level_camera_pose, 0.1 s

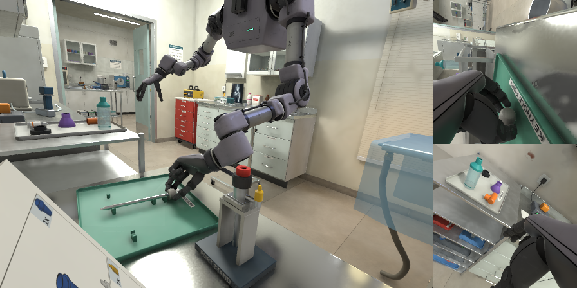R -345 87 1182, 0 100 0, -82 0 -57, 96, tips 15 -12 123, 26 105 124, 5 106 125, -16 106 122, -40 102 103. L -100 301 566, -60 71 -38, 54 0 -84, 28, tips 15 -26 124, 23 -70 125, 5 -69 126, -11 -40 66, -27 -38 59. Base. Camera 327, 2 26 97, 100 -7 0
R414522545500600500418500443096t500500500i500500500m500500500r500500500l500500500 L475575391440571462554500416028t500500500i500500500m500500500r500500500l500500500 B500500500

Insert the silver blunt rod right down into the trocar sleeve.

L475575391440571462554500416023t500495500i500502500m500499500r500500499
